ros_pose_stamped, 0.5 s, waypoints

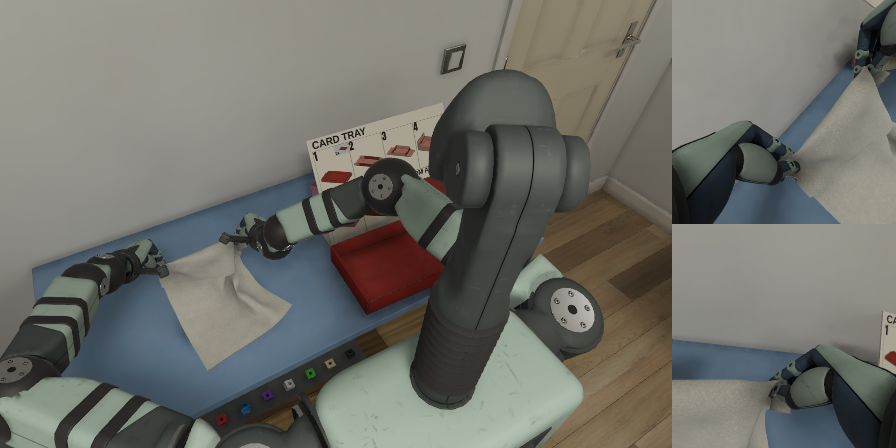R 649 76 148, 39 45 -80, 86 -48 15, 0, tips 13 33 105, 19 43 106, 4 39 106, -10 38 102. L 648 254 149, 13 -28 -95, -95 23 -20, 0, tips 13 -34 104, 18 -43 106, 4 -38 105, -10 -38 102. Base. Camera -87 206 911, 62 -33 -71, -47 -88 0
right_pose: {position: {x: 0.6493, y: 0.0764, z: 0.1484}, orientation: {x: -0.807, y: -0.499, z: -0.303, w: 0.093}}
right_gripper: {position: 0.0000}
right_thumb: {thumb_x: 0.0133, thumb_y: 0.0335, thumb_z: 0.1046}
right_index: {index_x: 0.0186, index_y: 0.0428, index_z: 0.1058}
right_middle: {middle_x: 0.0035, middle_y: 0.0392, middle_z: 0.1059}
right_ring: {ring_x: -0.0101, ring_y: 0.0381, ring_z: 0.1023}
left_pose: {position: {x: 0.6481, y: 0.2535, z: 0.1491}, orientation: {x: 0.601, y: -0.784, z: 0.154, w: 0.034}}
left_gripper: {position: 0.0000}
left_thumb: {thumb_x: 0.0134, thumb_y: -0.0342, thumb_z: 0.1044}
left_index: {index_x: 0.0180, index_y: -0.0435, index_z: 0.1059}
left_middle: {middle_x: 0.0037, middle_y: -0.0384, middle_z: 0.1047}
left_ring: {ring_x: -0.0103, ring_y: -0.0378, ring_z: 0.1025}
base: {forward: 0.0000, left: 0.0000, turn_left: 0.000}

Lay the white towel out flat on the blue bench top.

right_pose: {position: {x: 0.6841, y: 0.0738, z: 0.1304}, orientation: {x: -0.798, y: -0.511, z: -0.308, w: 0.090}}
right_thumb: {thumb_x: 0.0190, thumb_y: 0.0721, thumb_z: 0.0794}
right_index: {index_x: 0.0144, index_y: 0.0174, index_z: 0.0915}
right_middle: {middle_x: 0.0045, middle_y: 0.0272, middle_z: 0.0983}
right_ring: {ring_x: -0.0101, ring_y: 0.0387, ring_z: 0.1023}
left_pose: {position: {x: 0.6838, y: 0.2528, z: 0.1331}, orientation: {x: 0.612, y: -0.775, z: 0.158, w: 0.028}}
left_thumb: {thumb_x: 0.0186, thumb_y: -0.0724, thumb_z: 0.0793}
left_index: {index_x: 0.0149, index_y: -0.0177, index_z: 0.0916}
left_middle: {middle_x: 0.0046, middle_y: -0.0269, middle_z: 0.0975}
left_ring: {ring_x: -0.0103, ring_y: -0.0384, ring_z: 0.1025}
base: {forward: 0.0000, left: 0.0004, turn_left: 0.000}
